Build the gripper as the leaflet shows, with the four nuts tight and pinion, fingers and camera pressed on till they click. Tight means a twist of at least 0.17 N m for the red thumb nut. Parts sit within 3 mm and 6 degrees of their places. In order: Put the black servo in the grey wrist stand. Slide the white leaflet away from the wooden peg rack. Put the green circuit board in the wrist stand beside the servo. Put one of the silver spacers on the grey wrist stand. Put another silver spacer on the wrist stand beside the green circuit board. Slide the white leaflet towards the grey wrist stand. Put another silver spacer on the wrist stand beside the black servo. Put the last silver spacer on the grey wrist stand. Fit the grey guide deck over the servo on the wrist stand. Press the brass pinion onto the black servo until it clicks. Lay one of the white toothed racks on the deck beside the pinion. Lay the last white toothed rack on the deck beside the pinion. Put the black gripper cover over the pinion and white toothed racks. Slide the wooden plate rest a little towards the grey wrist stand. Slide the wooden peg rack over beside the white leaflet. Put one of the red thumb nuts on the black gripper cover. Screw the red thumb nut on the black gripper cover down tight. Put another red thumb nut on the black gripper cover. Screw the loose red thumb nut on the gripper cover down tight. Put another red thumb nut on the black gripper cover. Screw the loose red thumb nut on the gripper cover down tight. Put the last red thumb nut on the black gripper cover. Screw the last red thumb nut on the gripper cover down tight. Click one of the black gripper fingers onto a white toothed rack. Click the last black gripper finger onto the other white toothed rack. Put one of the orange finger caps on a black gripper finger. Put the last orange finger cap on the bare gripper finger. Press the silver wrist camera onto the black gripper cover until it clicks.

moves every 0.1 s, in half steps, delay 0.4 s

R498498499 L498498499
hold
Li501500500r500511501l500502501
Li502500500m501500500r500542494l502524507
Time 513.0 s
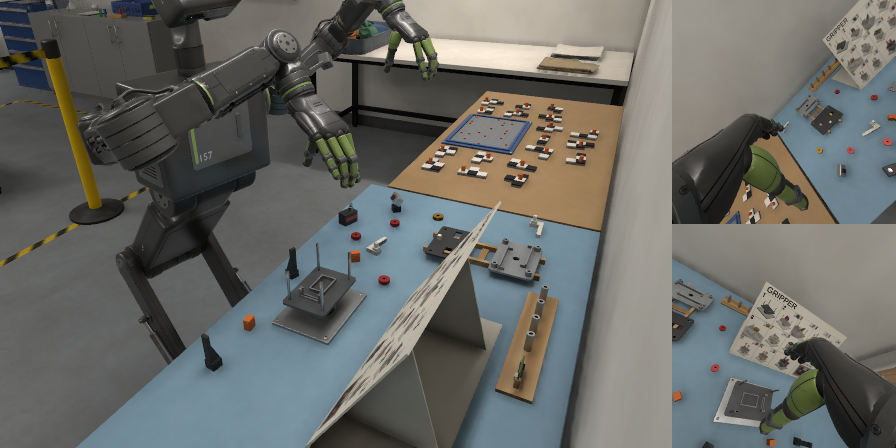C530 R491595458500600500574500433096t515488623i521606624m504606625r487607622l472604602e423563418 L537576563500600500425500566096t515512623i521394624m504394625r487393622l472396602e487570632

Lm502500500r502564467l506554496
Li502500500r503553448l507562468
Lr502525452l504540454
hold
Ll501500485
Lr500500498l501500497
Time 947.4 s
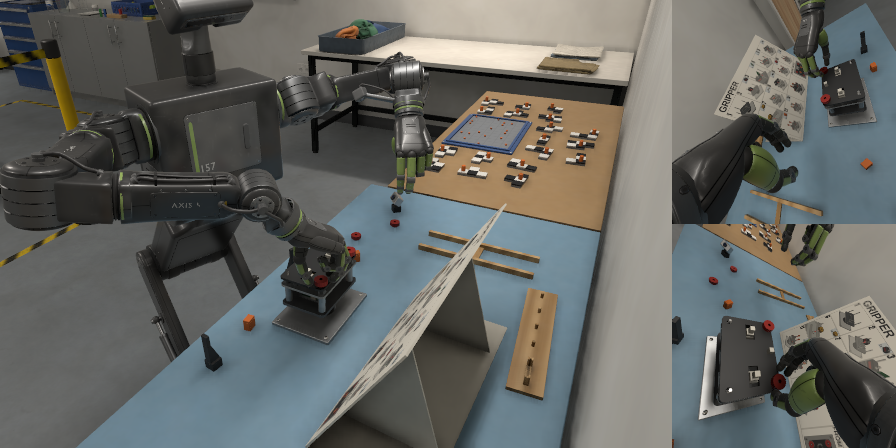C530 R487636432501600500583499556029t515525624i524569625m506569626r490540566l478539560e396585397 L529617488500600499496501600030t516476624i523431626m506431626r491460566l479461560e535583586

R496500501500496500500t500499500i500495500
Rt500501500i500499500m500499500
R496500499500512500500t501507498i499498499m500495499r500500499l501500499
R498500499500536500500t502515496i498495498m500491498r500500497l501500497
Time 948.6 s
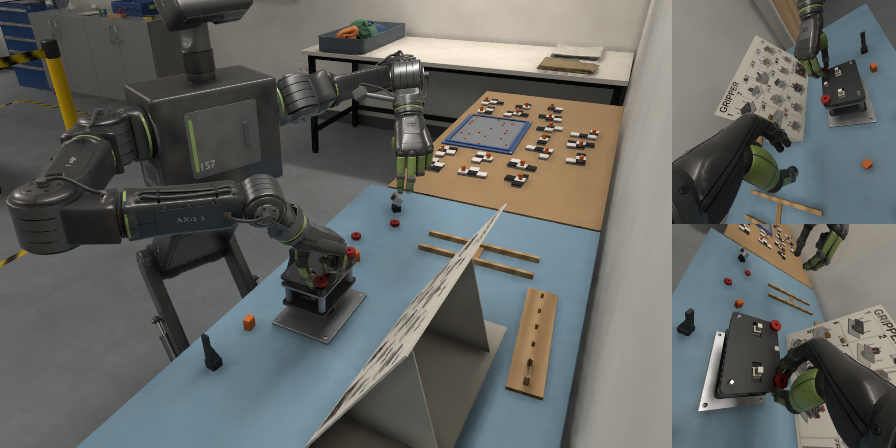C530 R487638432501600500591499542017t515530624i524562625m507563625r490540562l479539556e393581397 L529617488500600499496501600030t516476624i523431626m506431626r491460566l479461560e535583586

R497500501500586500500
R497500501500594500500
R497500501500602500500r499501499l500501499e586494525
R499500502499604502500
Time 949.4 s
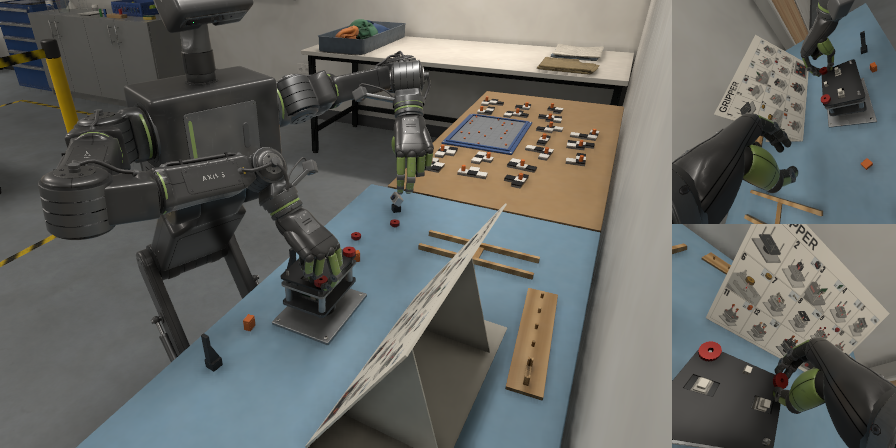C530 R487638432502600500566499425017t513531624i525562625m507563626r490541557l479541552e413580403 L529617488500600499496501600030t516476624i523431626m506431626r491460566l479461560e535583586

R496498501499596502500e562448562
R497498501499576502500t511517495
R497498501500550500500e525528514
R499498502501524498500t512517495i498491497
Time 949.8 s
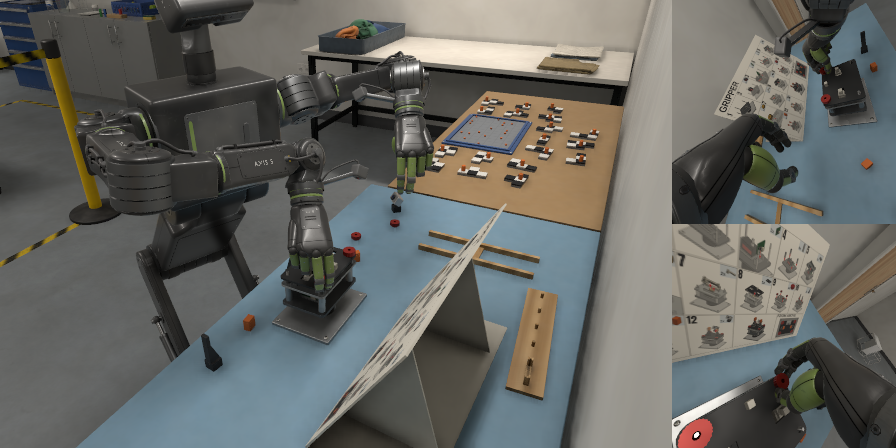C530 R487638432501600501495501400016t510531624i525561625m507563626r490542556l478542551e430571414 L529617488501600499496501600030t516476624i523431626m506431626r491460566l479461560e535583586

hold
hold
hold
Rt503510498i499495499m500494498
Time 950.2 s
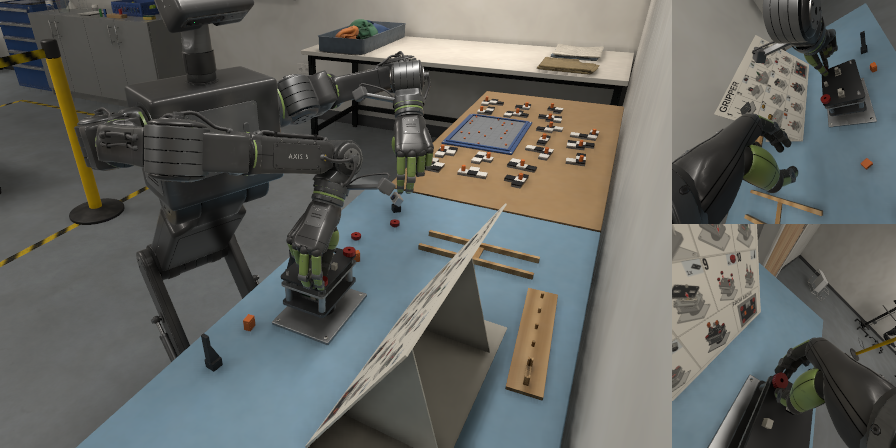C530 R487638432500600500448500414016t510531624i524562625m506562625r490543556l478542551e436572419 L529617488501600499496501600030t516476624i523431626m506431626r491460566l479461560e535583586

Rt500501500i500499500m500499500
Rt500498500i500502500m500502500
Rt500496500i500504500m500504500
Rt500494500i499506500m500506500r500499502l500499501
R498498499500500500500t500496500i499506500m500506500r500498504l500498504
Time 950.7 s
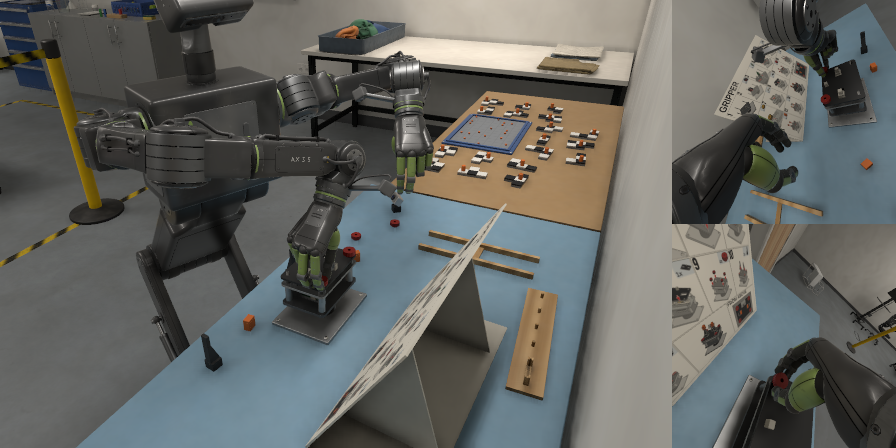C530 R487638432500600500447500415017t515530624i525562626m506563626r490543556l478542551e436572419 L529617488500600499496501600030t516476624i523431626m506431626r491460566l479461560e535583586

Rt500497500i499503500m500504499r500496505l501497504
Rm500501499r500498506l501499505
R496498501m500499500r500500504
R496496501r500500504l500500503
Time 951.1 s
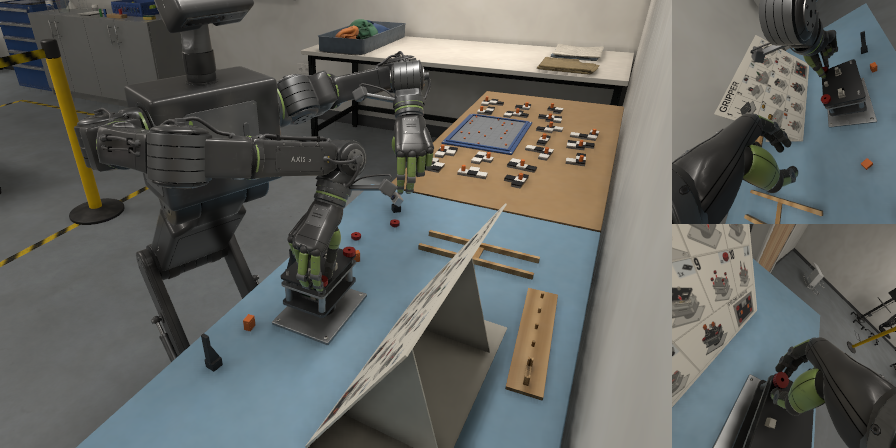C530 R487638432500600500447500415028t515525624i524568626m506569626r490542557l478541552e436572419 L529617488500600499496501600030t516476624i523431626m506431626r491460566l479461560e535583586

R497496501500492500500l500499502
R498494499500474500500r500500502l500500502e493470502
R498492499500454500500r500500502
R496492499500436500500e469468484
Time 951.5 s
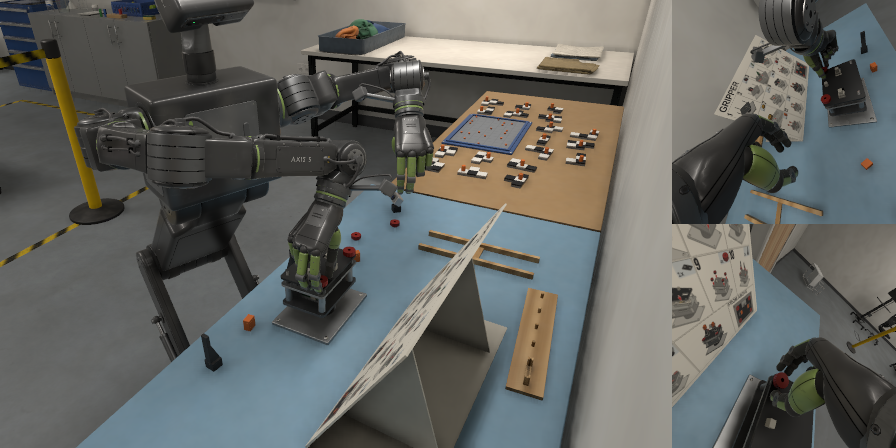C530 R487638432500600500447500415030t515524624i524569626m506569625r490541563l479540557e436572419 L529617488500600499496501600030t516476624i523431626m506431626r491460566l479461560e535583586

R496496501500424500500e460478475
R496498501501418498500
R497502501501426498500
R497504501500440500500
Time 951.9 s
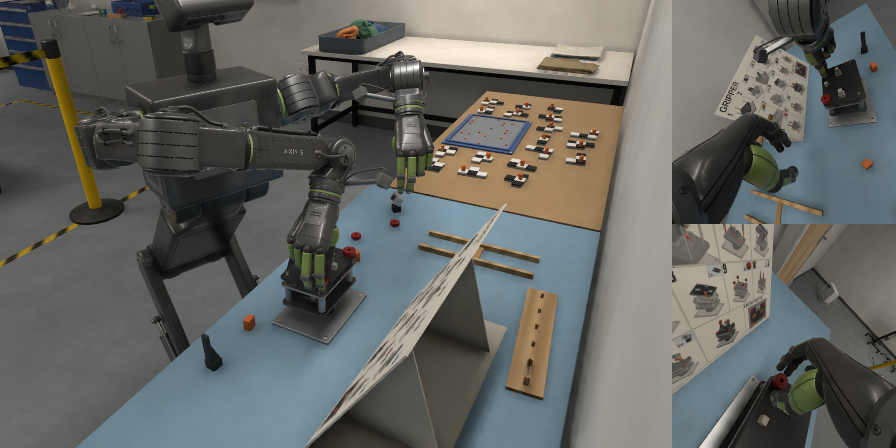C530 R487637432500600500478500403030t515524624i524569626m506569626r490540566l478539559e432566417 L529617488500600499496501600030t516476624i523431626m506431626r491460566l479461560e535583586

R497504501500460500500t500505500i500494500m500494500
hold
R497500501501496498500t500505500i500494500m500494500
Rt500505500i500494500m500499500
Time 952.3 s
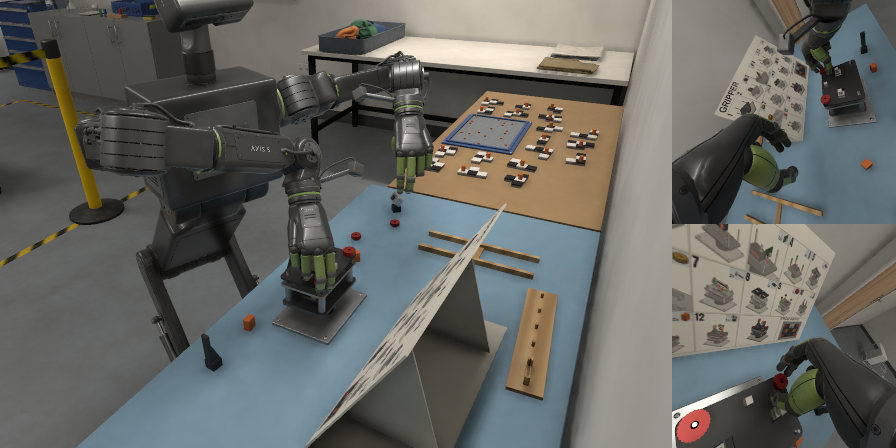C530 R487637432500600500532500405030t515524624i524569626m506569626r490540566l478540559e422564411 L529617488501600499496501600030t516476624i523431626m506431626r491460566l479461560e535583586

Rt500504500i500494500
Rt500501500i500498500m500497499
Rt501508497i499495498m500493497r500500499
Rt502517494i498491496m500489495r500500497l501500498
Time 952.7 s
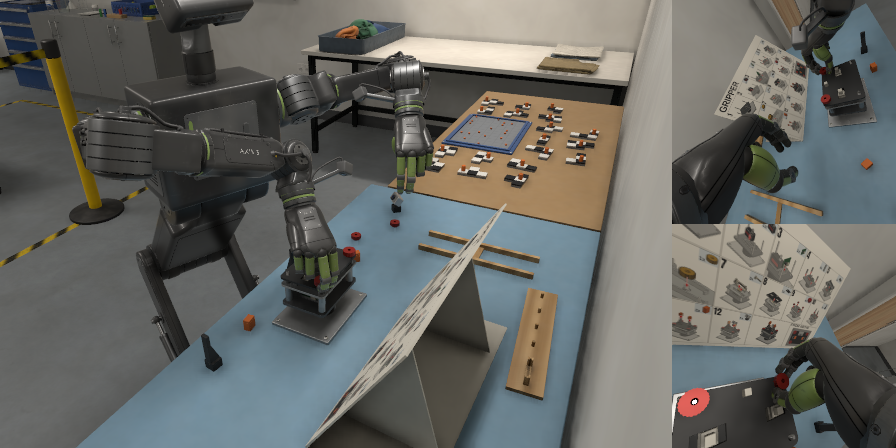C530 R487638432501600500540500408020t515529625i524563626m506565626r490540566l478540559e420565410 L529617488500600499496501600030t516476624i523431626m506431626r491460566l479461560e535583586

Rt502524491i498488495m500486494
Rr500500497l501500497
Rt502520493m499488495r500500497
Rt501515496i498492498m499490497r500500497l500500498
R496500501500506500500r500500497l500500498
R496500501500520500500t501516495m500489496r500500497l500500498
R497500501500536500500t501519494i498490496m500488495l500501498
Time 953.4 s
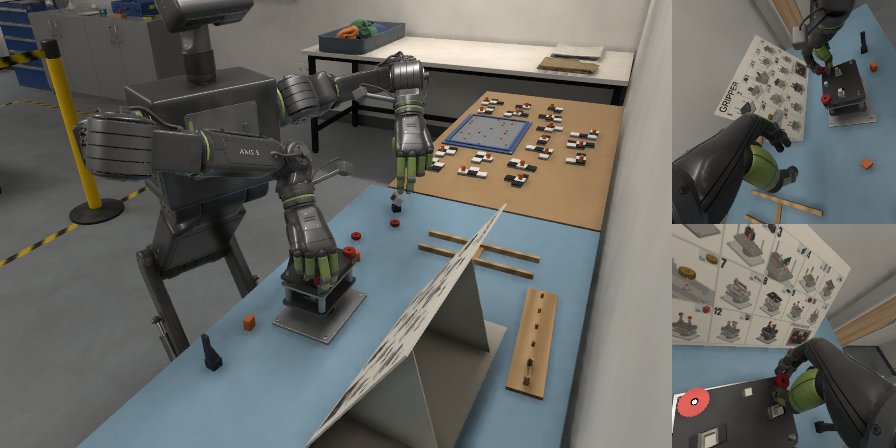C530 R487638432501600500539500408016t516531624i524561625m507564625r490540563l479540557e420565409 L529617488500600499496501600030t516476624i523431626m506431626r491460566l479461560e535583586

R497500503499550502500t502521493i498489496m499487495r500501497l500501498
R497500503499560502500t503522492i498489496m499486494l500501498
R495500503500562500500t505522492l500501498
R495500503500562500500m499484493r500501499
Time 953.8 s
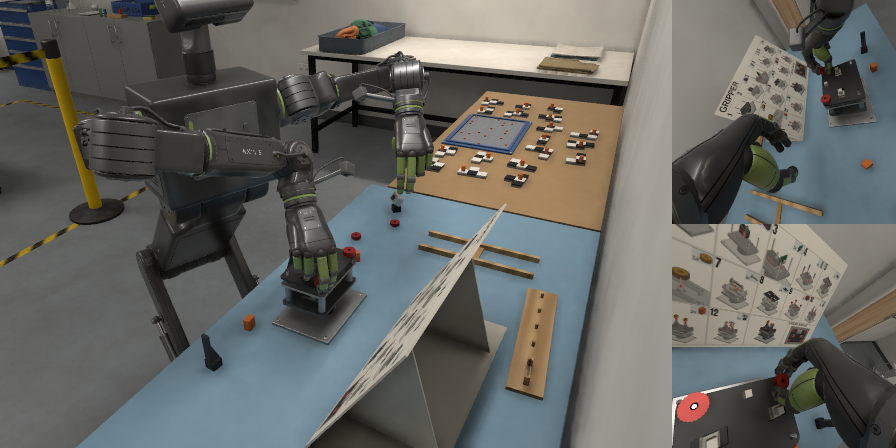C530 R487638432501600500530500405016t515531624i524561626m506564626r490540560l479540554e423566411 L529617488500600499496501600030t516476624i523431626m506431626r491460566l479461560e535583586

R495500503500564500500e537508528
R495498503500558500500t510520493m499483493r499501499
R497498503500546500500e523526514
R497498503502532501500t512520493r499502499
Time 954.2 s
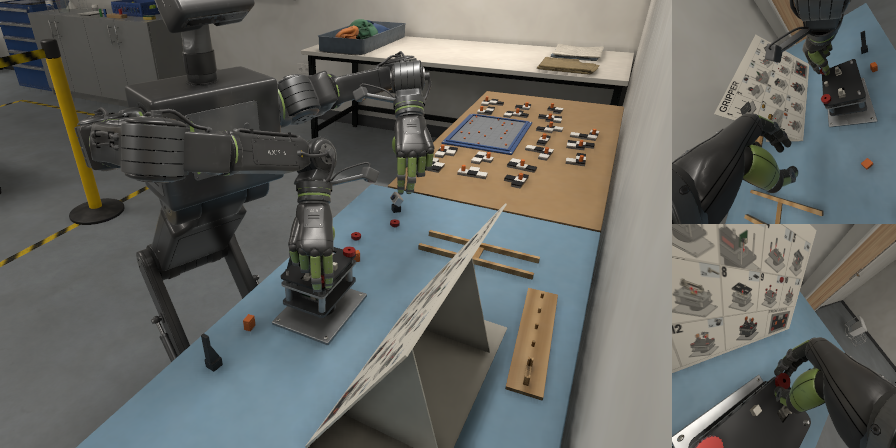C530 R488638432501600500487500401015t511532623i525559625m506565626r490541557l478541552e432569416 L529617488500600499496501600030t516476624i523431626m506431626r491460566l479461560e535583586

R496500505502516501500
hold
hold
hold
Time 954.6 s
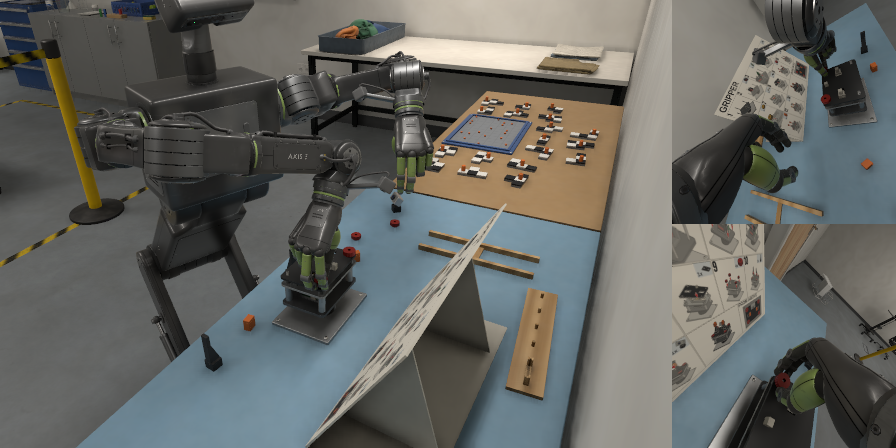C530 R488638432501600500451500413015t510533623i525560625m506565626r490542556l478541551e436572419 L529617488501600499496501600030t516476624i523431626m506431626r491460566l479461560e535583586

Rt502511497i498494498m500490496
R494498506t500501500i500499500m500499500e503514499
Rt500498500i500502500m500502500e499518496
Rt500496500i500504500m500504500
Rt500493500i500507499m500504499r500499502l500500502
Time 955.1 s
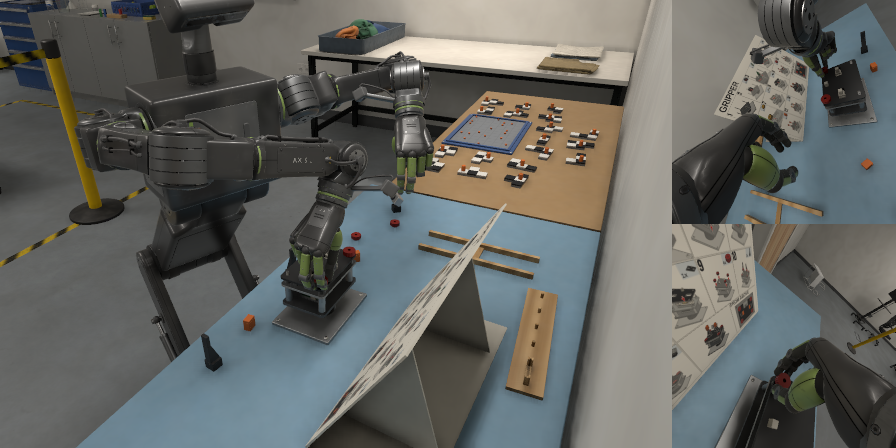C530 R488638432500600500448500415014t517533623i525559625m506565626r489543556l478542551e436573419 L529617488500600499496501600030t516476624i523431626m506431626r491460566l479461560e535583586

Rt499493500i499507499r500498504
R497498501t499495501i499506500m500500499r501497505l501498505
Ri498504500r500499506l500499503
Ri499500501r500500504l501497504
